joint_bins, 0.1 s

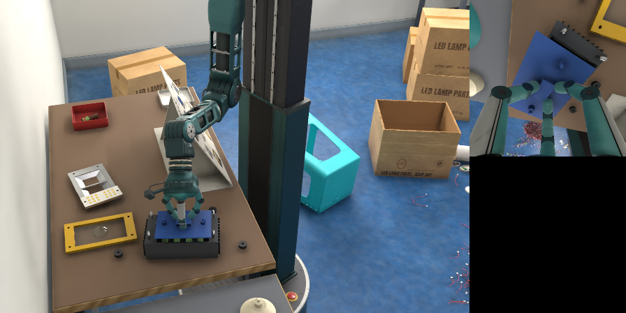R joints -25 -4 103 19 -63 150, 378 175 115, 1 1 -100, -62 -78 -2, 29, tips 0 -25 152, 19 11 152, -19 11 152. Torso joints 844. Base. Camera 988 1107 1117, -53 -62 -58, -76 65 0

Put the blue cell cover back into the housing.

131 126 130 130 127 125 25 128 128 128 128 128 128 128 128 128 128 128 128 128
